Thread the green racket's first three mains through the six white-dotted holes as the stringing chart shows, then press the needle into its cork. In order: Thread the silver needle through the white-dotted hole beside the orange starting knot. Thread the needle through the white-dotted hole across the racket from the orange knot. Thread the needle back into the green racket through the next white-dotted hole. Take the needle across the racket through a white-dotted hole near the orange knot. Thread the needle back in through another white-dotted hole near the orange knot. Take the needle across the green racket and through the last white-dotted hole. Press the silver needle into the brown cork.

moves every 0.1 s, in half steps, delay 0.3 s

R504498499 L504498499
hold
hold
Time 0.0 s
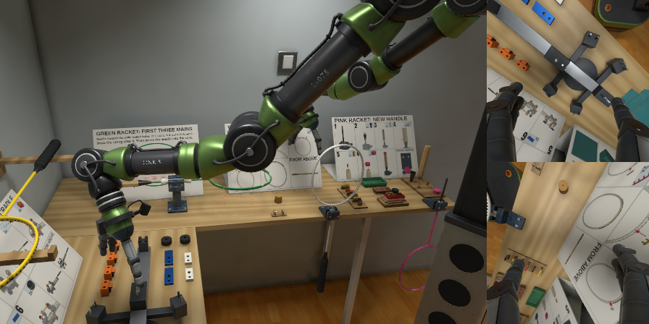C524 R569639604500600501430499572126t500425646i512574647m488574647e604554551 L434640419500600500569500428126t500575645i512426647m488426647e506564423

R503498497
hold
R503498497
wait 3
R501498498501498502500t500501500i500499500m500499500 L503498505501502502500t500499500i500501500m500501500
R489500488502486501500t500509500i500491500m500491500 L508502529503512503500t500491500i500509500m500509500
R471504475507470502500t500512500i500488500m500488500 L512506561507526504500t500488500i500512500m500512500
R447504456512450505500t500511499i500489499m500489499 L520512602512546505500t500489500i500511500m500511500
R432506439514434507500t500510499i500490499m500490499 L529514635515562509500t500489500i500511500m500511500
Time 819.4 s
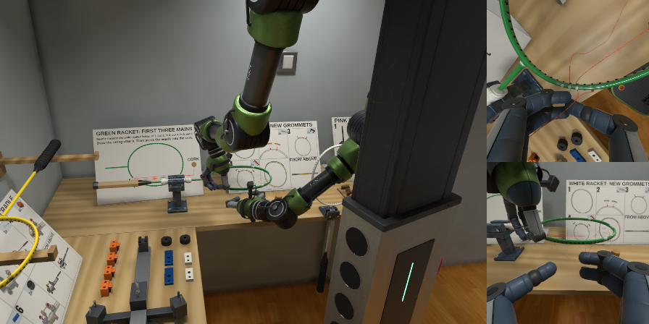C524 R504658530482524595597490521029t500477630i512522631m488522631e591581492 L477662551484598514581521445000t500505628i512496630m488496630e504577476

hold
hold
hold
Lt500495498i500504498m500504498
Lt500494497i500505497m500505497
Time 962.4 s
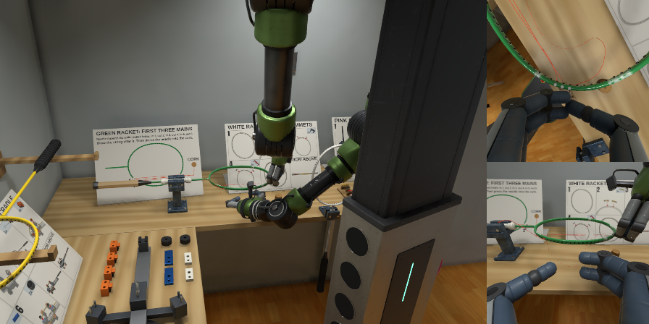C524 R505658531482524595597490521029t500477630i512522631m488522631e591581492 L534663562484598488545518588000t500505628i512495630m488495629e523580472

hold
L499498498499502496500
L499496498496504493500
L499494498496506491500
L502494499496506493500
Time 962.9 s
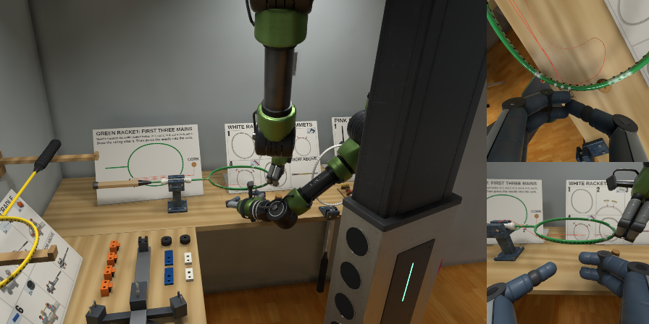C524 R505658531482524595597490521029t500477630i512522631m488522631e591581492 L534662562484598488545517588000t500505629i512495631m488495630e523580472

L502496499497504495500
Li500503498m500502499
Lt500498499
hold
hold
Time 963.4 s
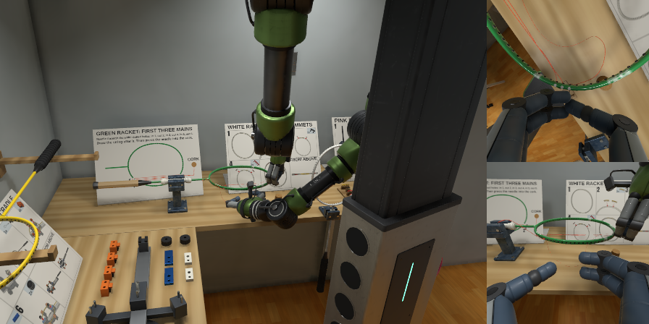C524 R505658531482524595597490521029t500477630i512522631m488522631e591581492 L534662562488598487548517586000t500505629i512495631m488495630e522579473

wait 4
L503498497
hold
L507498494
L507498494
L509500494
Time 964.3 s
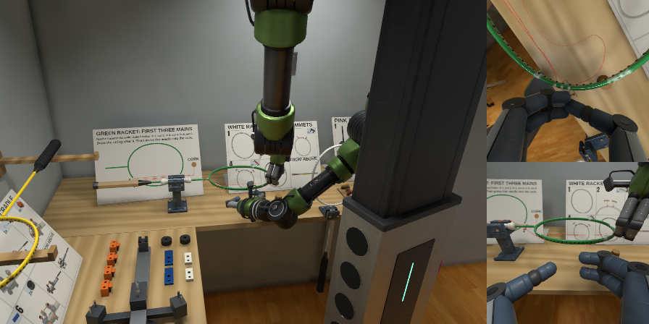C524 R505658531482524595597490521029t500477630i512522631m488522631e591581492 L534662562489598486548518586000t500505629i512495631m488495630e522579473

hold
L505500497
hold
hold
hold
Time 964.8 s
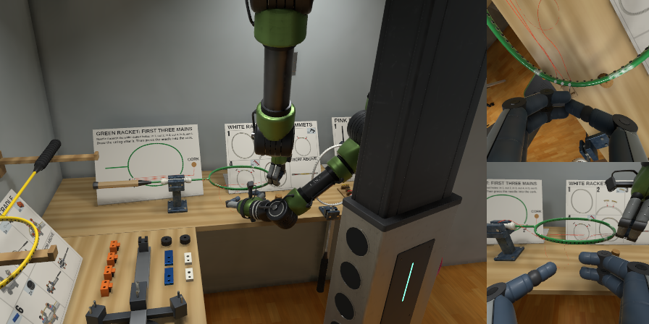C524 R505658530482524595597490521029t500477630i512522631m488522631e591581492 L535662561489598486549518586000t500505629i512495631m488495630e522580472

hold
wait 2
L505498497
L507498496
L509498496
L509498496
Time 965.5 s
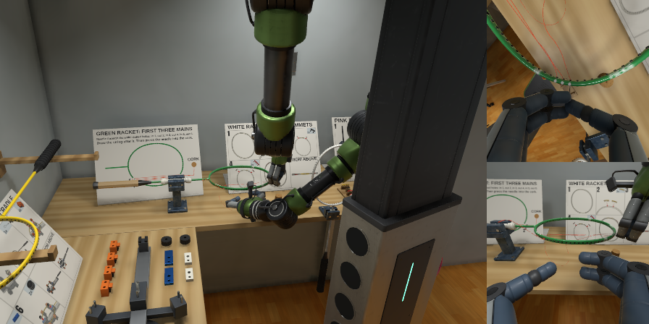C524 R505658530482524595597490521029t500477630i512522631m488522631e591581492 L535662561489598486548518586000t500505629i512495631m488495630e522580472

L509500496
L509500496
hold
hold
L501498498
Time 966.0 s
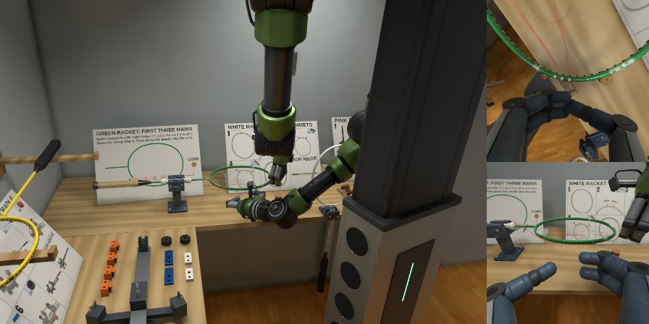C524 R505658531482524595597490521029t500477630i512522631m488522631e591581492 L536662561489598486548518586000t500505629i512496630m488495630e523580472

hold
hold
hold
Lm500502499
hold
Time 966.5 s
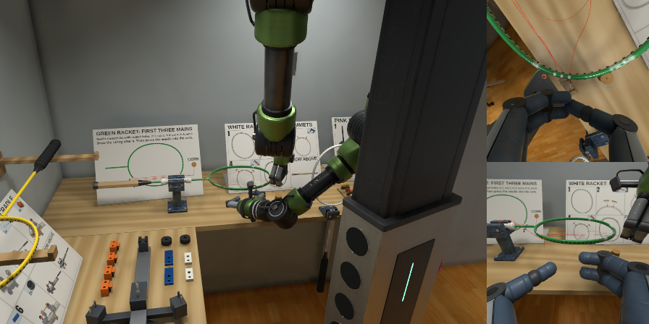C524 R505658531482524595597490521029t500477630i512522631m488522631e591581492 L537662561489598486549518586000t500505629i512496630m488495630e523580472

hold
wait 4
L501500502
hold
L499500504
hold
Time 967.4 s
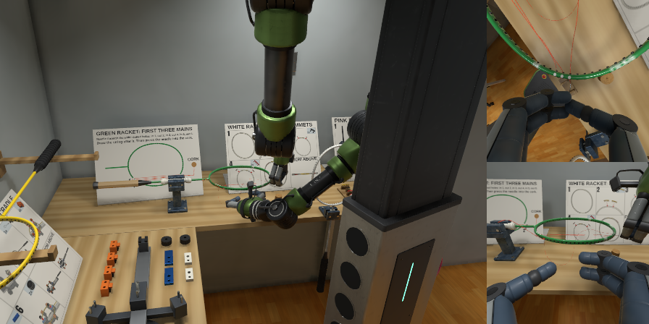C524 R505658531482524595597490521029t500477630i512522631m488522631e591581492 L537662561489598486548518586000t500505629i512496630m488495630e523580472

L497498503
L497498503
L496498501
L496498501
L496500501
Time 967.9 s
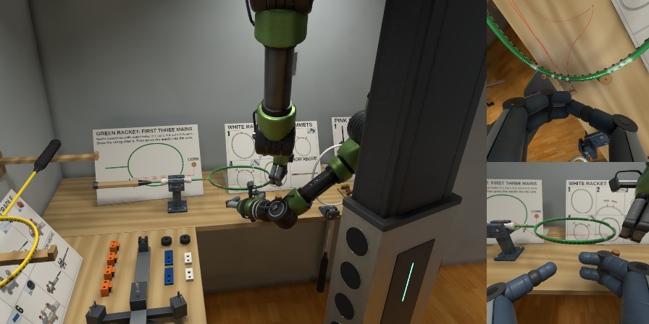C524 R505658531482524595597490521029t500477630i512522631m488522631e591581492 L537662561489598486548518586000t500505629i512496630m488495630e523579473

L496498501
L496498501
L494498502
L494498502
L493498504
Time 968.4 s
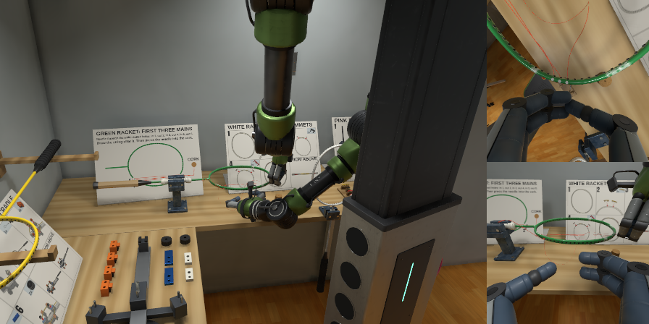C524 R505658531482524595597490521029t500477630i512522631m488522631e591581492 L536662562489598486549518586000t500505629i512496630m488495630e522579473

hold
L495498503
L495498503
L495498503
hold
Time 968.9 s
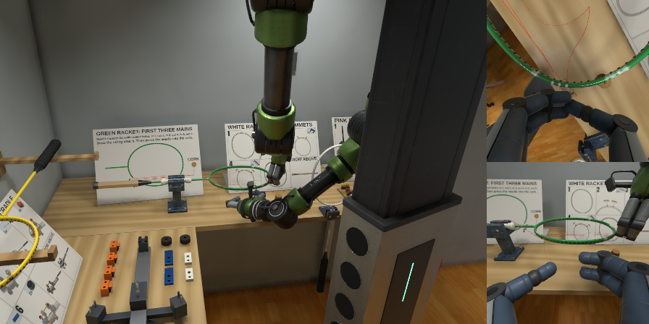C524 R505658531482524595597490521029t500477630i512522631m488522631e591581492 L535662563489598486549518586000t500505628i512496630m488495630e522579474

L496498501
hold
hold
hold
L501498498
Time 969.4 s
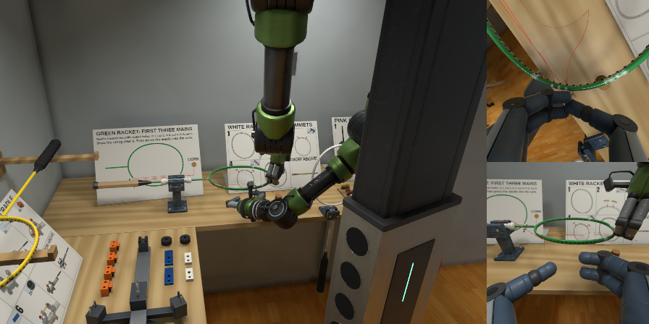C524 R505658531482524595597490521029t500477630i512522631m488522631e591581492 L534662563489598486548518586000t500505628i512496630m488495630e522579474

L501500498
L503500497
L503500495
L506500492
L508500492
L509500487
L509500485
L507500486
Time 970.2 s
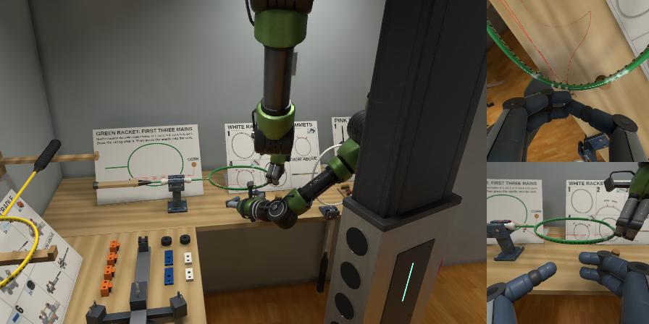C524 R505658531482524595597490521029t500477630i512522631m488522631e591581492 L534662563489598486548518586000t500505628i512496630m488495630e522579474

L505498488
L504498493t500498499
hold
hold
hold
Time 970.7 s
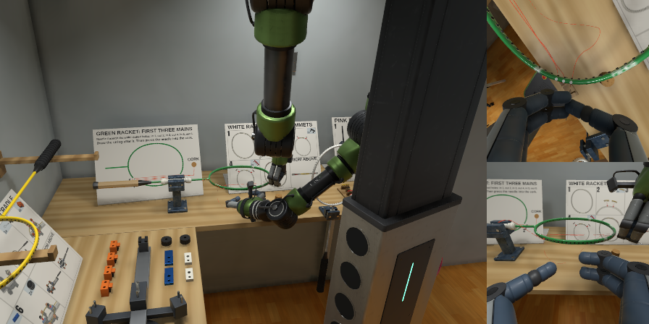C524 R505658530482524595597490521029t500477630i512522631m488522631e591581492 L535662561489598486548518586000t500505628i512496630m488495630e522580472

R514510490501496496500 L505498495499500496500
R527520483504492491500 L506496492496504493500
R548536471506484484500 L511496485496508493500
R561546465508480481500 L515494479497516497500
R573552464509476477500 L517492471500524500500
R578554465509474477500 L518488464501530502500
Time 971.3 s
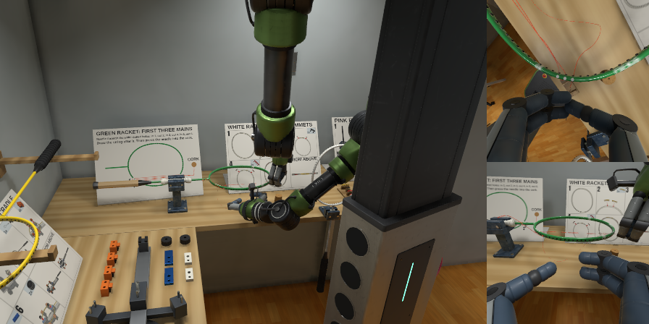C524 R506660530481524595597488522029t500477630i512522631m488522631e592581492 L536662560490598485549518585000t500505628i512496630m488495630e522580471

R583556468510474475500 L515486455501532502500
R587556467510474475500 L514480451500534500500
R589556471512474474500 L509480446500536500500
R589552475512474474500 L504478445500538500500
R590550481512472474500 L501478442500536500500
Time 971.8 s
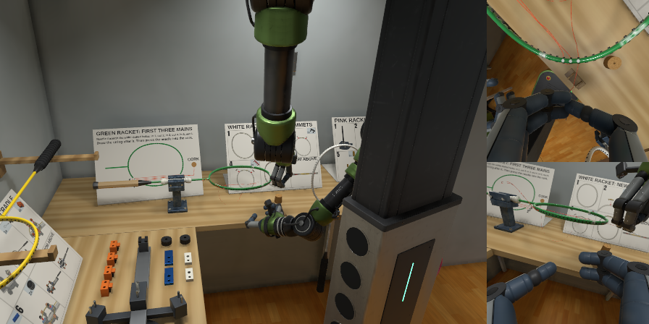C524 R521671523469522592589471536029t500477630i512522631m488522631e601583492 L539660554488598487563518575000t500505628i512496630m488495630e522581466

R593548486512472474500 L499476442500534500500
R596548489512472476500 L499474442500532500500
R597544493512474476500 L499470442500532500500
R586536498511476479500 L498468443498532501500
R568526501508480481500 L496468445498530501500
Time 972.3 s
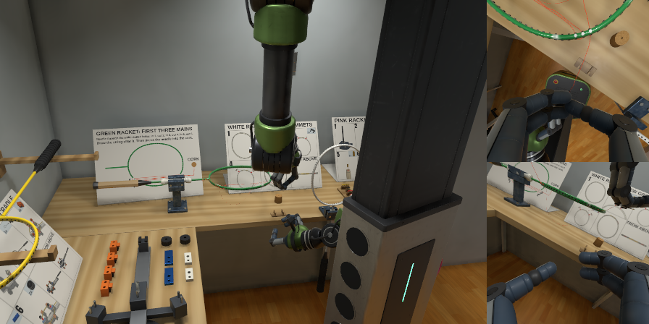C524 R538681518456521587574454548029t500477630i512522631m488522631e611584494 L539656544485598490579518558000t500505628i512496630m488495630e520583456

R544516503 L497468447498528501500
L499468447500526500500
R508504500501498498500 L500470444500522500500
L502470444500518500500
R499500498 L506472443498514501500
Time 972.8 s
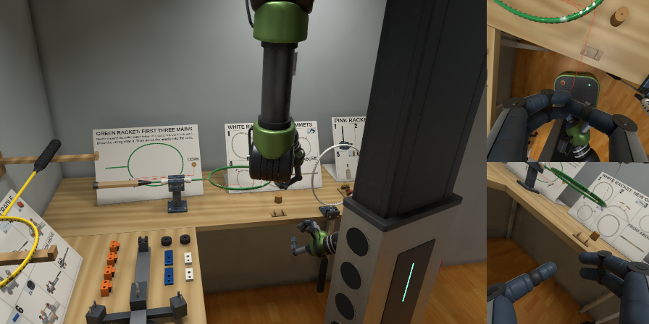C524 R551687518448522582561443554029t500477630i512522631m488522631e619584498 L539651535484598493589518542000t500505628i512496630m488495630e519584446

L508472444498510501500
L511472446498508501500
L509474448500508500500
L508476452
L506480461500506500500
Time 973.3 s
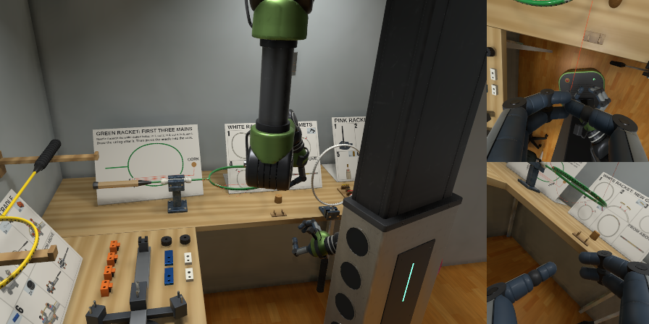C524 R552687518447522582560442555029t500477630i512522631m488522631e619584499 L540644523483598495594518530000t500505628i512496630m488495630e517584437

L504486474
hold
hold
hold
hold
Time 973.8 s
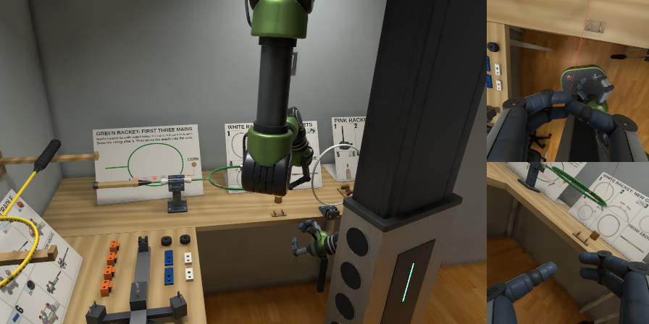C524 R552687518447522582560442555029t500477630i512522631m488522631e619584499 L541640516482598496595518527000t500505628i512496630m488495630e515583429

hold
hold
L499500498
R499500498
hold
L500500500
hold
L500500500
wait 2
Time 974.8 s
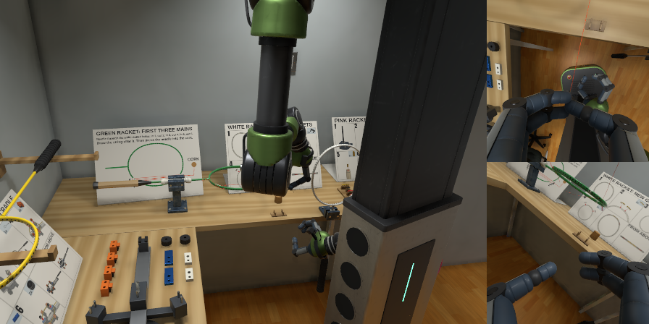C524 R552687518447522582560442555029t500477630i512522631m488522631e619584498 L541640515482598495595518527000t500505628i512496630m488495630e515583429

hold
L501498496
L502496493
L503494489
L503492487
L502492485500502500500
L502492485
L502492485
L503492487
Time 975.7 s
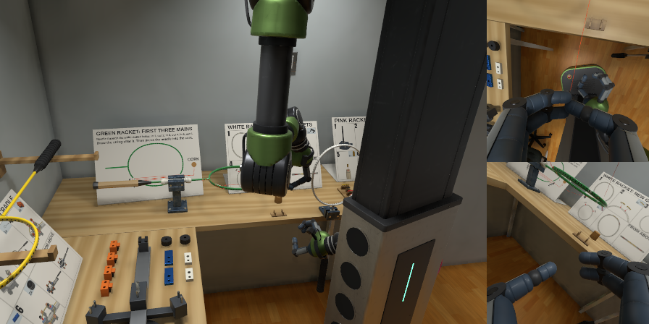C524 R552687518447522582560442555029t500477630i512522631m488522631e619584498 L541640514482598495595518527000t500505628i512496630m488495630e514583428

L503492487
L503492487500502500500
L502492485
L502492485
L502492485
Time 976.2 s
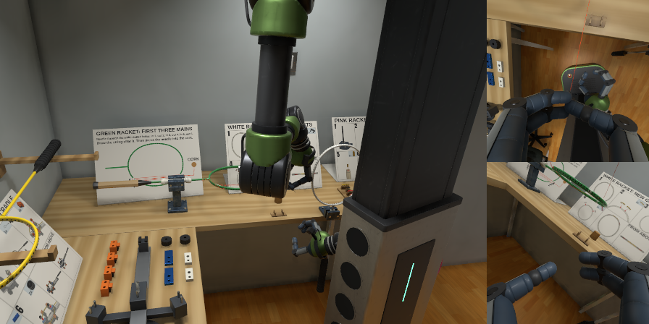C524 R552687518447522582560442555029t500477630i512522631m488522631e619584498 L542639512482598496595518526000t500505628i512496630m488495630e514583426

L503494487500502500500
L503494487
L502492485
L502492485
L504492484
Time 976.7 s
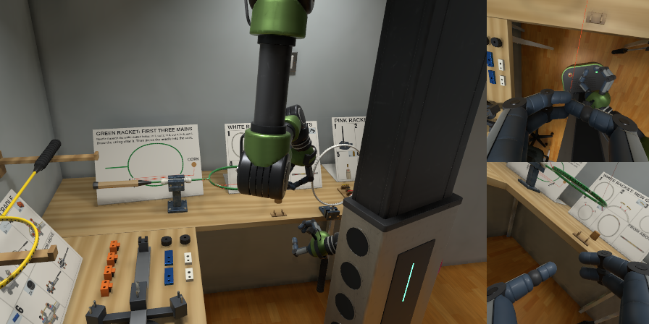C524 R552687518447522582560442555029t500477630i512522631m488522631e619584498 L542637509482598496595518525000t500505628i512496630m488495630e513582424

L503492487500502500500
L500500500500500500500
hold
hold
hold
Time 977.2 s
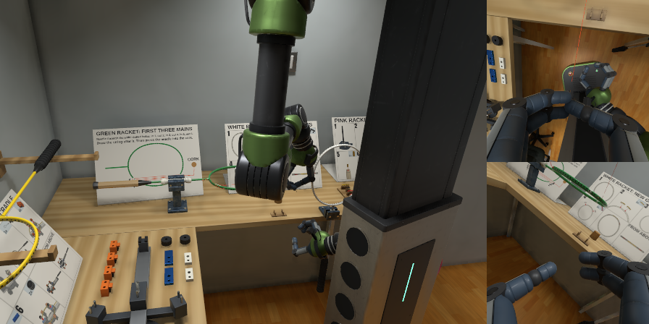C524 R552687518447522582560442555029t500477630i512522631m488522631e619584498 L543636507482598496595518524000t500505628i512496630m488495630e512582422

hold
hold
hold
L499506513
L498512525
L495516536503506495500
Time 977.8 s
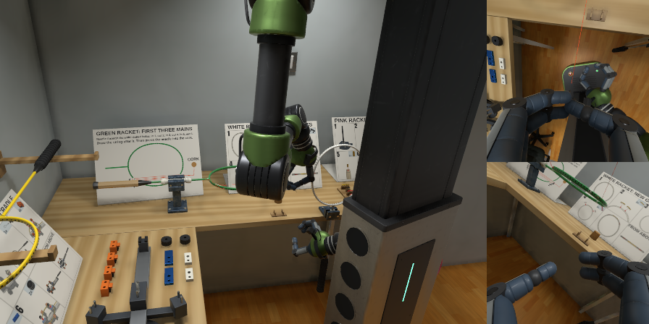C524 R552687518447522582560442555029t500477630i512522631m488522631e619584498 L542636507482598496595518524000t500505628i512496630m488495630e512582422

L491514537508514490500
L488506532514524482500
L488500524519532477500
L488494518524538473500
L488492516528538472500
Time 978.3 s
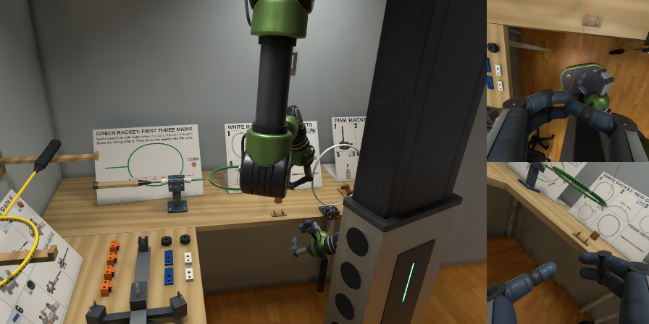C524 R552687518447522582560442555029t500477630i512522631m488522631e619584498 L542638513485599498597515521000t500505628i512496630m488495630e514583426

L488490518530536472500
L488492518534534471500
L490492519536532472500
L490492519540528471500
L491492521542524472500
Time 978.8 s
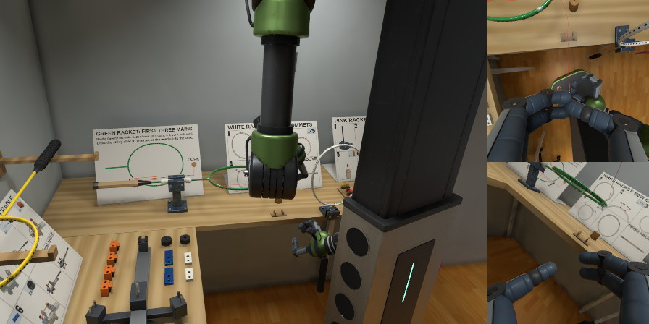C524 R552687518447522582560442555029t500477630i512522631m488522631e619584498 L540638517502599514600497500000t500505628i512496630m488495630e517582423

L493494520544520472500
L493494522547514473500
L493494522547510473500
L495494522550506477500
L495494522552502478500
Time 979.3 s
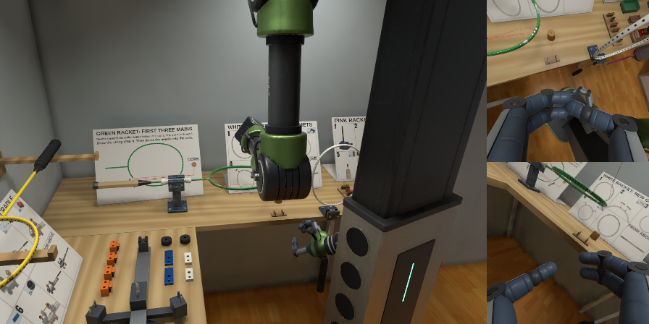C524 R552687518447522582560442555029t500477630i512522631m488522631e619584498 L538636522528588539595480477000t500505628i512496630m488495630e522581420

L497494521553498480500
L497494521553494482500
L495494522554490486500
L496494524553486490500
L496494526552482493500
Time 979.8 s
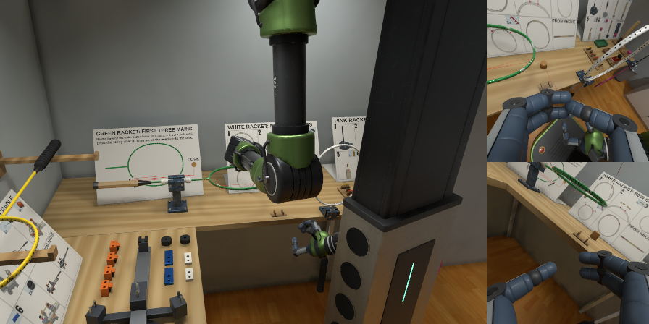C524 R552687518447522582560442555029t500477630i512522631m488522631e619584498 L538634527541565564591475466000t500505628i512496630m488495630e526581418

L499492529552478495500
L501492527551474499500
L500490525548470502500
L499490521545468507500
L497488519543466507500
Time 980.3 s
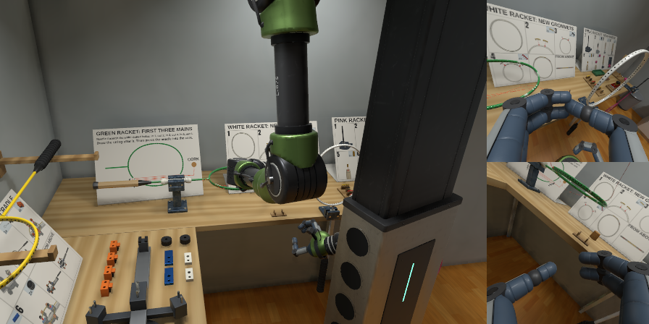C524 R552687518447522582560442555029t500477630i512522631m488522631e619584498 L537632533537536586593481468000t500505628i512496630m488495630e528580417

L494490518535470509500
L494492516527474509500
L496496509519482508500
hold
hold
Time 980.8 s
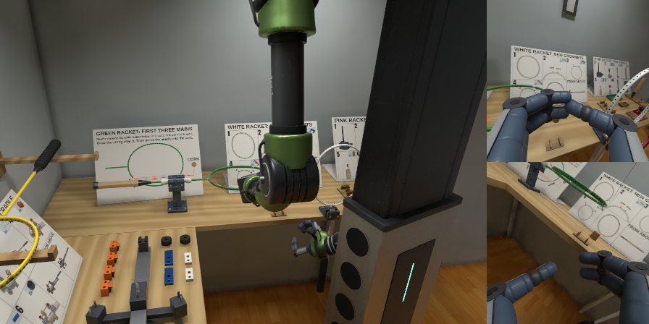C524 R552687518447522582560442555029t500477630i512522631m488522631e619584498 L536629537517510598598493484000t500505628i512496630m488495630e524580414

hold
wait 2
L500500500
R500506500e500506500 L500506500e500506500
R500518500e500518500 L500518500e500518500
R500534500e500534500 L500534500e500534500
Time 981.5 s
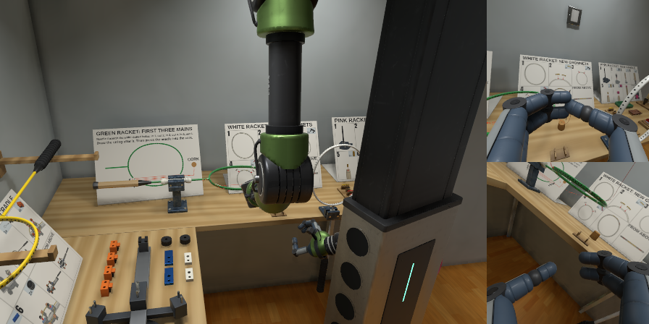C524 R552687518447522582560442555029t500477630i512522631m488522631e619584498 L536629538511504599599496490000t500505628i512496630m488495630e522580414

R500550500e495548497 L500548500e500548500
R499564498e480556489 L500562500e499556504
R499570498e471560483 L502568499e499560504
R500566500e480560487 L502566499e499560504
R500562500e488558493 L501562498e501558502
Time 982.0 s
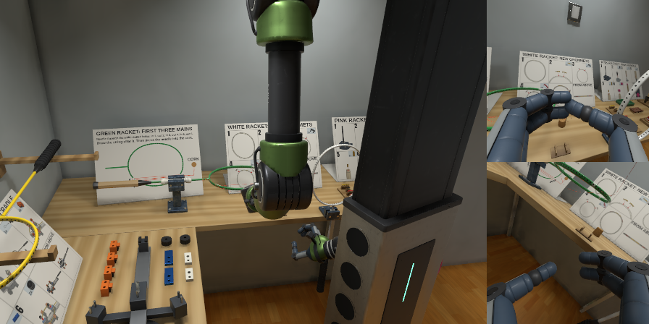C524 R552692518447522582560441555029t500477630i512522631m488522631e618588498 L535633538511504599599496490000t500505628i512496630m488495630e522584414

R500558500e495558497 L499560498e500558500
R502560499e495558497 L499560498e500558500
R502558499e500558500 L500558500e500558500
R502558499e500558500 L502558499e500558500
R500556500e502558501 L502556499e499558498
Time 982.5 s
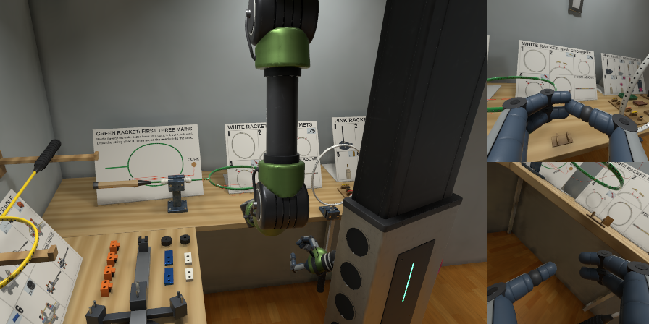C524 R552705518447522582560442555029t500477630i512522631m488522631e614600496 L535647538511504599599496489000t500505628i512496630m488495630e522595415

R500558500e500558500 L502556499e499558498
R500556500e505558503 L500556500e499558498
R502556499e505558503 L500556500e501558498
R502556499e507558504 L500556500e501556498
R502550499e520558511 L500550500e500556494
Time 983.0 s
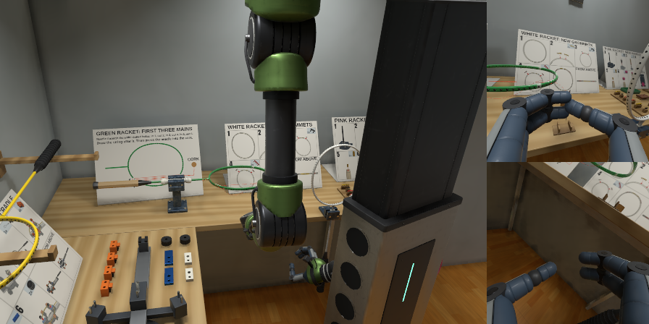C524 R552717518447522582560442555029t500477630i512522631m488522631e614611496 L536658538511504599599496489000t500505628i512496630m488495630e522607415

R500540500e532552519 L502538499e502550491
L501522498
hold
L500504500
L500502500
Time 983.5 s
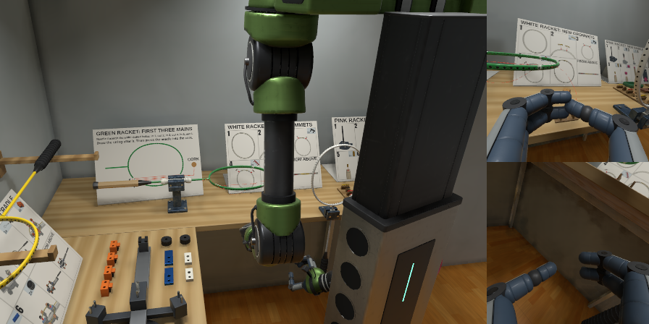C524 R552727518447522582560442554029t500477630i512522631m488522631e617622497 L535668538511504599599496489000t500505628i512496630m488495630e522618414

hold
hold
L504502514
L509502529500498500500
L517502551
L523504566498496501500
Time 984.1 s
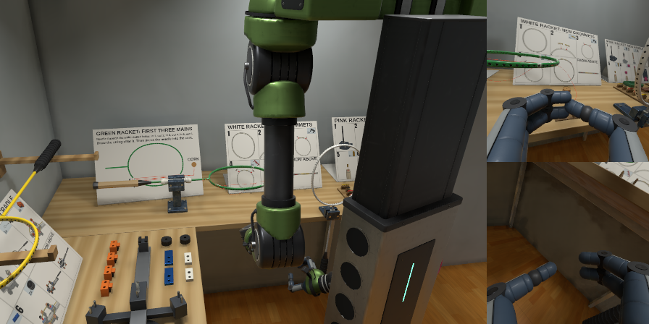C524 R552727518447522582560442555029t500477630i512522631m488522631e619624498 L536669538511504599599496489000t500505628i512496630m488495630e522620414

L524504578500494500500
L523510581498492501500
L521510581500490500500
L519510580500488500500
L517510574500486500500
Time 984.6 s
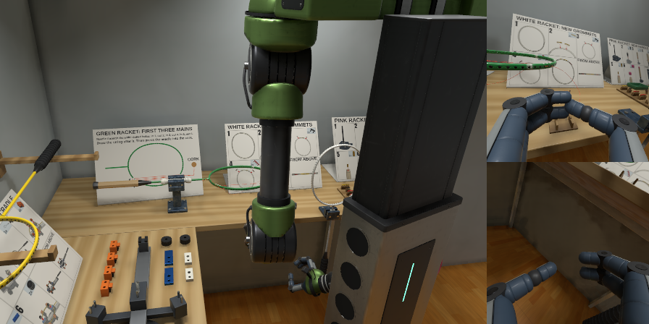C524 R552727518447522582560442555029t500477630i512522631m488522631e619624498 L538669548509504600600496491000t500505628i512496630m488495630e519622421

L516510570498484501500
L513508567498486501500
L510506563498488501500
L504506557
L499508550
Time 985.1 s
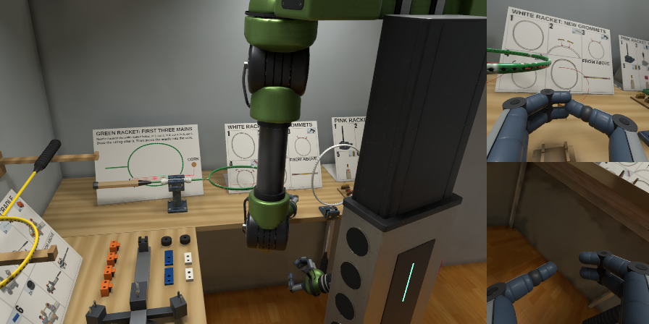C524 R552727518447522582560442555029t500477630i512522631m488522631e619624498 L542671563500504600600496500000t500505628i512496630m488495630e517624435

L494510541500498500500
L493510535
L495508530
L496508526
L499506521
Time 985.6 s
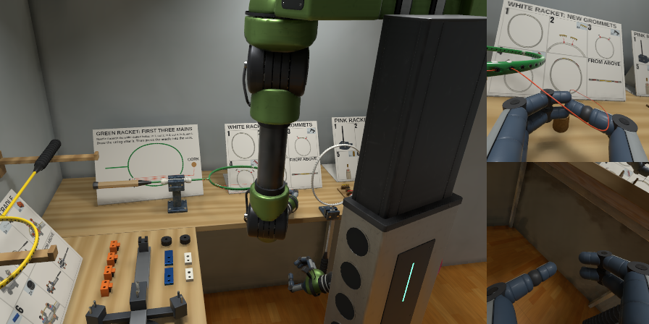C524 R552727518447522582560442555029t500477630i512522631m488522631e619624498 L542673574495504600600496505000t500505628i512496630m488495630e519624446

L500502516
L501500510
hold
hold
hold
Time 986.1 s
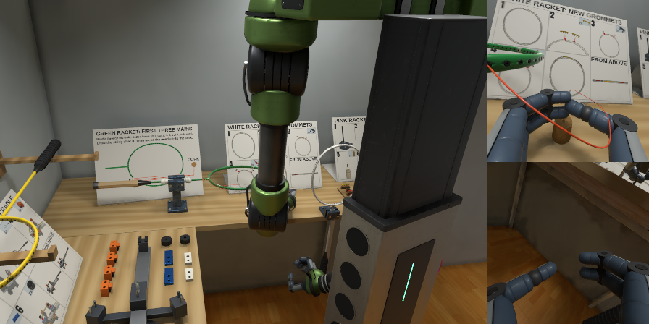C524 R552727518447522582560442555029t500477630i512522631m488522631e619624498 L541675580495504600600496505000t500505628i512496630m488495630e519624453

L498500499
hold
L496500499
hold
hold
hold
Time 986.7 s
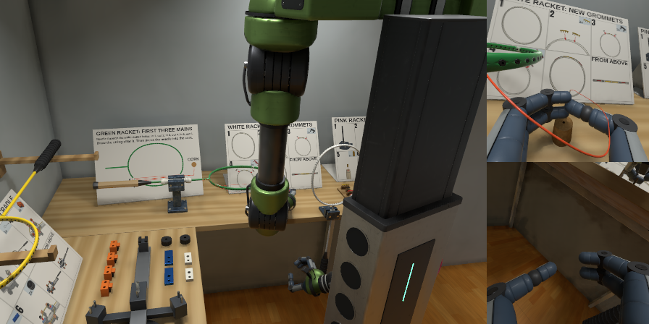C524 R552727518447522582560442555029t500477630i512522631m488522631e619624498 L541675580495504600600496505000t500505628i512496630m488495630e519624454

hold
L498500499
L498502499
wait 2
L500500500
L502502499
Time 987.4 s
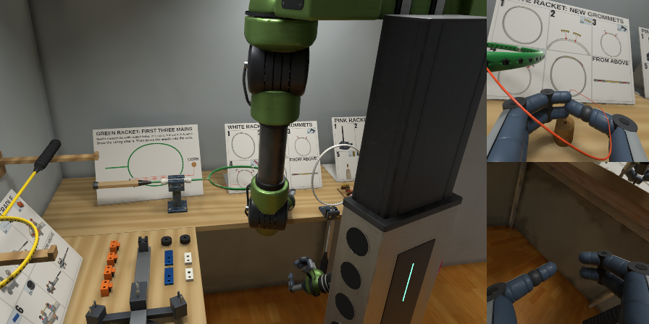C524 R552727518447522582560442555029t500477630i512522631m488522631e619624498 L540675580495504600600496505000t500505628i512496630m488495630e519624454

hold
hold
hold
hold
hold
